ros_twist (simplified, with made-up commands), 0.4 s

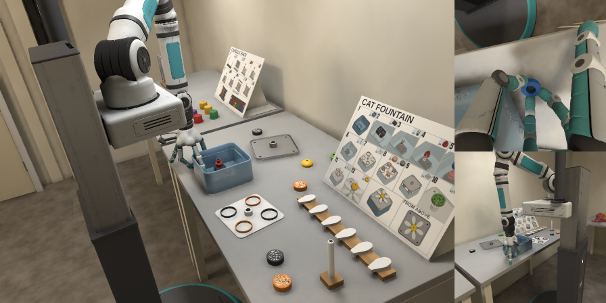R 265 225 22, 0 -6 -100, 95 31 -2, 25, tips 0 -20 146, 99 -33 140, 13 17 146, -12 17 146, -100 -32 140. Base. Camera -122 -983 686, 36 82 -45, 87 -46 -14

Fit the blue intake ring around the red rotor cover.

twist: {linear: {x: 0.000, y: -0.002, z: 0.045}, angular: {x: 0.01, y: 0.00, z: 0.00}}
gripper: {position: 0.010}
thumb: {thumb_x: 0.000, thumb_y: 0.000, thumb_z: 0.000}
index: {index_x: 0.000, index_y: 0.000, index_z: 0.000}
middle: {middle_x: 0.000, middle_y: 0.000, middle_z: 0.000}
ring: {ring_x: 0.003, ring_y: 0.001, ring_z: -0.001}
little: {little_x: 0.004, little_y: 0.001, little_z: 0.000}
cmd_vel: {linear: {x: 0.000, y: 0.000}, angular: {z: 0.000}}
